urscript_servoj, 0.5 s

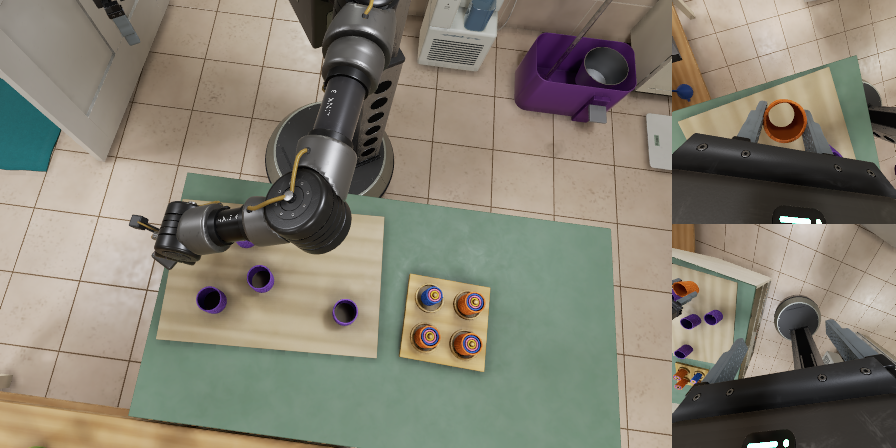R joints 134 -9 -108 86 -67 45 -173, 453 59 427, 0 0 -100, 0 -100 0, 110. L joints 97 56 -123 91 -41 13 -114, 558 392 120, 19 -34 -92, -88 -48 0, 47. Torso joints 876. Camera 363 748 1101, -14 -25 -96, -91 41 3
servoj([2.3448, -0.1592, -1.8824, 1.5002, -1.1687, 0.7922, -3.0108]) # right
rq_move(0) # right
servoj([1.6857, 0.9841, -2.1525, 1.5854, -0.7145, 0.2293, -1.9885]) # left
rq_move(146) # left
set_torso([0.876])

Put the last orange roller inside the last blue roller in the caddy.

servoj([2.3444, -0.1569, -1.8826, 1.5019, -1.1683, 0.7911, -3.0112]) # right
servoj([1.7820, 1.3434, -2.1330, 1.9084, -0.8272, 0.0195, -1.8030]) # left
rq_move(167) # left
